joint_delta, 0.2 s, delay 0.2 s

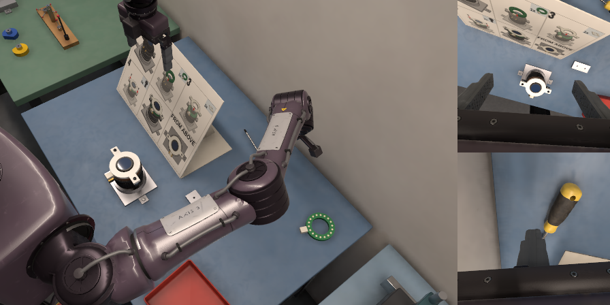R joints 99 25 -124 55 -52 29 40, 678 -206 976, 16 23 -96, -99 2 -16, 0. L joints 143 14 -123 82 -84 52 146, 503 98 1263, 0 0 -100, 0 -100 0, 110. Torso joints 794. Base. Camera 73 -474 1937, 43 32 -85, 64 -77 4

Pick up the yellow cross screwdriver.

R494502508503493489523540 B500500500
